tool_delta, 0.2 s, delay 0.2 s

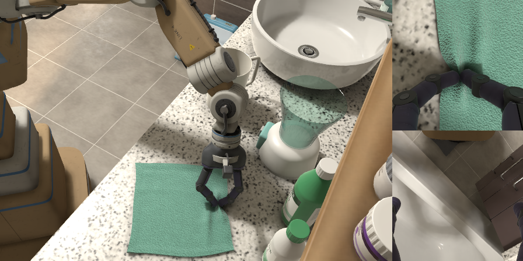R -512 635 363, 0 100 0, 97 0 25, 126, tips 0 -74 146, 0 74 147. L 102 727 383, 0 90 -44, -100 -1 -2, 0, tips 0 11 143, 0 -6 142. Camera 1583, 5 78 62, 100 -7 0

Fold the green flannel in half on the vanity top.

R500500500500500500500 L514518473500500500500t500476486i500532479
